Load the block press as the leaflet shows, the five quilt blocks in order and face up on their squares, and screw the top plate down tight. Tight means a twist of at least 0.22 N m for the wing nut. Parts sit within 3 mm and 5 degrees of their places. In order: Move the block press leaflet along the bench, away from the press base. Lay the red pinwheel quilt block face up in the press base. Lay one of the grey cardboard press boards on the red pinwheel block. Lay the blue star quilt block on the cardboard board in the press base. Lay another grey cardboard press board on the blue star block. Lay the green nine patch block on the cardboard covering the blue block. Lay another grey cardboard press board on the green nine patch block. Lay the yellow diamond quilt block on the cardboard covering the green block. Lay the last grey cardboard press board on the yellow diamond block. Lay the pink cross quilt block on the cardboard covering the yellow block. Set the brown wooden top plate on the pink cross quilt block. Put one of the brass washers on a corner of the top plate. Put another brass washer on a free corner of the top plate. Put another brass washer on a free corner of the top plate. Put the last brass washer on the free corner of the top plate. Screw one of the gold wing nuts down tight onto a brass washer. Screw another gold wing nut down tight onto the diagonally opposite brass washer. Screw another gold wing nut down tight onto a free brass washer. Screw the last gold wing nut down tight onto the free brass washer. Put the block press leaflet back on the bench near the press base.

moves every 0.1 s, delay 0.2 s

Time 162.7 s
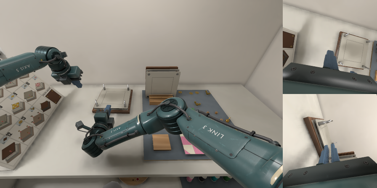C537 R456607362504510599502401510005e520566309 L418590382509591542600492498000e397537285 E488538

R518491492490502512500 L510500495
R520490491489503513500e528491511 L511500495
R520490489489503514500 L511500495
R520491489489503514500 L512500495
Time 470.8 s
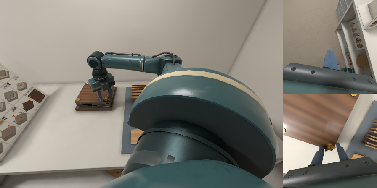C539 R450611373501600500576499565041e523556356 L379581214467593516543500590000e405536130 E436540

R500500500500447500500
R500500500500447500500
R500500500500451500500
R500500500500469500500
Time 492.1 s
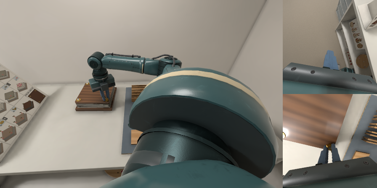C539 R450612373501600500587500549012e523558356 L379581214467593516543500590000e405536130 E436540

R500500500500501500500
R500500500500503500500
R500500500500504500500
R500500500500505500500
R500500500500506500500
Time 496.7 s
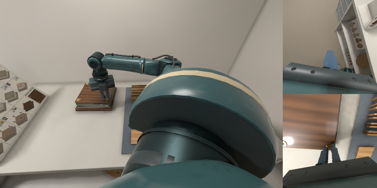C539 R450612372501600500595499530012e523558355 L379581214467593516543500590000e405536130 E436540

hold
R500500500500502500500
R500500500500503500500
R500500500500504500500
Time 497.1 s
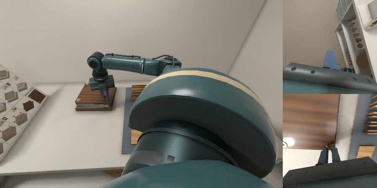C539 R450612372501600500596499528012e523559355 L379581214467593516543500590000e405536130 E436540

R500500500500504500500
R500500500500504500500
hold
R500500500500502500500
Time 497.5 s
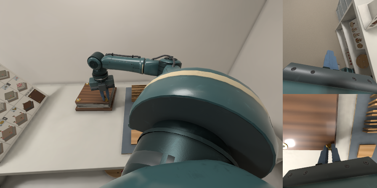C539 R450612372501600500597499524012e523559355 L379581214467593516543500590000e405536130 E436540

R500500500500502500500
R500500500500503500500
hold
R500500500500504500500
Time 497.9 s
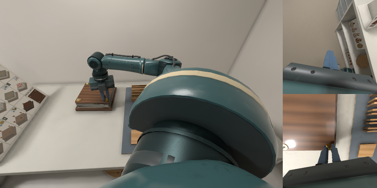C539 R450612372501600500598499522012e523559355 L379581214467593516543500590000e405536130 E436540

R500500500500505500500
R500500500500505500500
R500500500500500500500
R500500500500498500500
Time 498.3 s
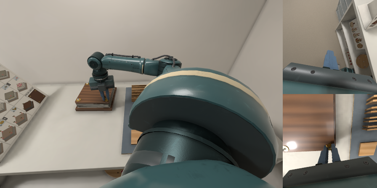C539 R450612372501600500598499517012e523559355 L379581214467593516543500590000e405536130 E436540

hold
hold
hold
R500500500500500500516
hold
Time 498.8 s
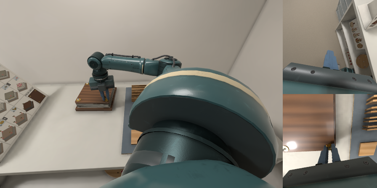C539 R450612372501600500598499518012e523559355 L379581214467593516543500590000e405536130 E436540

hold
hold
hold
hold
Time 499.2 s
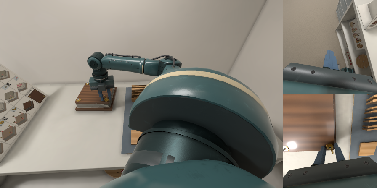C539 R450612372501600500598499518028e523559355 L379581214467593516543500590000e405536130 E436540

R500497500
R500494500
R501489501
R503485501
R510483501
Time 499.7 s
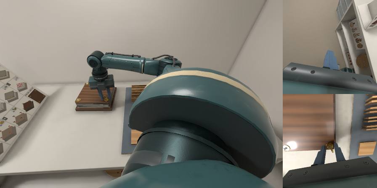C539 R450610372501600500598499518028e523558355 L379581214467593516543500590000e405536130 E436540

R519484501500499500500
R531487503500498500500
R540492505500495500500
R546497507500492500500
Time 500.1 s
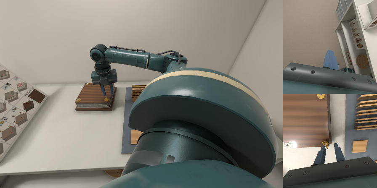C539 R456603373500600500598500519028e527555356 L379581214467593516543500590000e405536130 E436540

R547500508500489500500
R547502508499487500500
R545502507499487499500
R547502507500486499500
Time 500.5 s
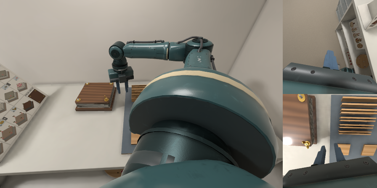C539 R476602376500600501595500532028e545541353 L378581214467593516543500590000e405536130 E436540

R551503507500485500500e526464479
R552503507500485500500
R550503507500485500500
R550502507500485500500
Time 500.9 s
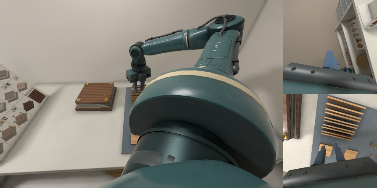C539 R496603379501600500586499551028e557524345 L379581214467593516543500590000e405536130 E436540

R550501508500485500500
R548501508500486499500
R544502507500487499500
R542505505500489500500
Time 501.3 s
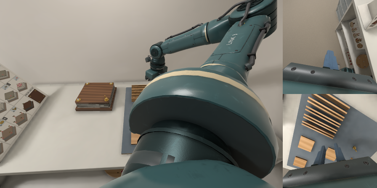C539 R518604383500600501573499569028e565514336 L378581214467593516543500590000e405536130 E436540

R542507504500491500500
R540510504
R535513505500498499500
R530513505
